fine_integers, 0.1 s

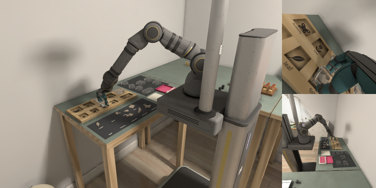R 519 257 42, 2 -13 -99, 100 -1 3, 38, tips 13 13 105, 18 63 105, 3 64 106. Base. Camera -347 839 584, 62 -65 -44, -73 -68 -2
51948,25715,4191,21531,21293,-1149,3757,1291,1332,10468,1762,6322,10478,336,6375,10552,0,0,0

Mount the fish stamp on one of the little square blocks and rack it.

51925,25770,3741,21415,21195,-1499,2245,1337,2508,10321,1740,5610,10348,342,6012,10483,-14,-2,0
